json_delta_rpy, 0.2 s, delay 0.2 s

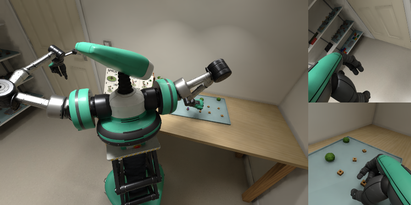R 230 -577 63, 45 -26 -86, -25 -96 16, 14, tips 15 27 125, 15 67 125, 6 44 74, -10 40 66, -21 39 60. L 475 368 331, 0 1 -100, -85 -53 0, 45, tips 15 -16 124, 24 -76 125, 6 -77 125, -10 -40 66, -21 -39 59. Base. Camera -538 44 835, 74 -24 -63, -28 -96 3

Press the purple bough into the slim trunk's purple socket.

{"right": {"position": {"x": 2.0, "y": 5.6, "z": 4.5}, "rotation": {"roll": 2.2, "pitch": 1.9, "yaw": -14.7}}}
